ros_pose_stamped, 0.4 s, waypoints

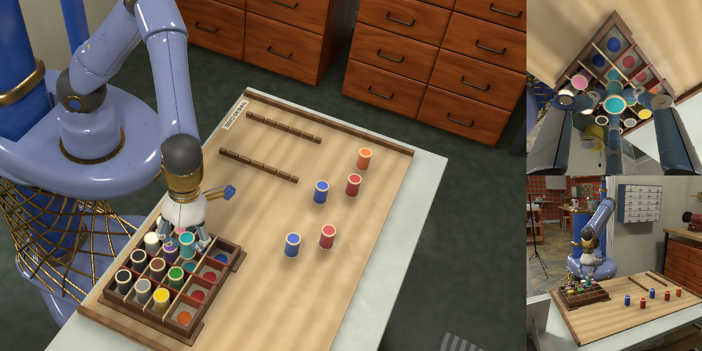R 443 -188 130, 0 0 -100, 29 -96 0, 28, tips 0 -21 146, 19 11 146, -20 11 146. Base. Camera 849 -806 1172, -25 61 -75, 90 43 6
pose: {position: {x: 0.4434, y: -0.1875, z: 0.1302}, orientation: {x: 0.989, y: 0.147, z: 0.001, w: 0.000}}
gripper: {position: 0.0279}
thumb: {thumb_x: 0.0000, thumb_y: -0.0211, thumb_z: 0.1460}
index: {index_x: 0.0190, index_y: 0.0108, index_z: 0.1459}
middle: {middle_x: -0.0197, middle_y: 0.0114, middle_z: 0.1458}
base: {forward: 0.0000, left: 0.0000, turn_left: 0.000}

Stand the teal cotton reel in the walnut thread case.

pose: {position: {x: 0.4436, y: -0.1858, z: 0.1187}, orientation: {x: 0.989, y: 0.146, z: 0.001, w: 0.000}}
gripper: {position: 0.0125}
thumb: {thumb_x: 0.0000, thumb_y: -0.0110, thumb_z: 0.1419}
index: {index_x: 0.0061, index_y: 0.0038, index_z: 0.1400}
middle: {middle_x: -0.0077, middle_y: 0.0044, middle_z: 0.1399}
base: {forward: 0.0000, left: 0.0001, turn_left: 0.000}
